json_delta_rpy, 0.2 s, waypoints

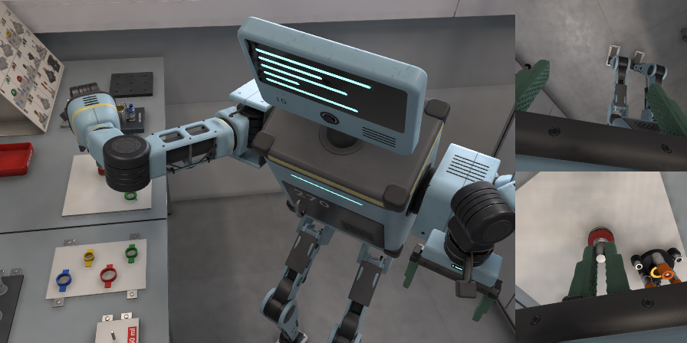R 240 -644 52, 0 0 -100, -92 -40 0, 11. L 318 292 244, 0 0 -100, 0 -100 0, 110. Base. Camera 909 260 951, -65 -38 -66, -53 85 3

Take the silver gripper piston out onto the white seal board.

{"right": {"position": {"x": -0.1, "y": -0.6, "z": -2.1}, "rotation": {"roll": 0.2, "pitch": 0.3, "yaw": 0.0}, "grip": 0.00}, "left": {"position": {"x": 0.2, "y": -0.6, "z": 0.1}}}
